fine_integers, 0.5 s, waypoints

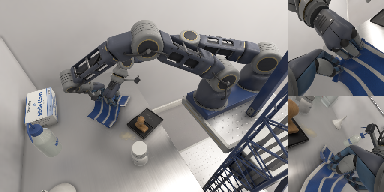R 374 575 67, -1 7 -100, -48 87 7, 0, tips 13 26 105, 21 38 104, 4 41 106, -11 38 102. L 436 616 69, 0 -1 -100, -61 79 -1, 0, tips 13 -30 104, 18 -43 106, 3 -42 105, -11 -38 102. Camera -163 643 646, 64 -28 -71, -42 -91 -2
37404,57480,6663,-7848,30311,1177,50,1305,2634,10461,2114,3801,10418,394,4086,10578,-1088,3819,10207,43610,61564,6939,-10166,29713,-157,0,1345,-3040,10429,1764,-4328,10559,299,-4161,10470,-1064,-3818,10224

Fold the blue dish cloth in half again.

35160,60412,14283,-8881,29092,5505,0,1402,4280,9939,1682,3121,10062,410,3497,10271,-1051,3831,10163,41043,64854,14617,-12121,28974,-8,0,1369,-4462,9930,1672,-3366,10159,349,-3785,10284,-1064,-3811,10223
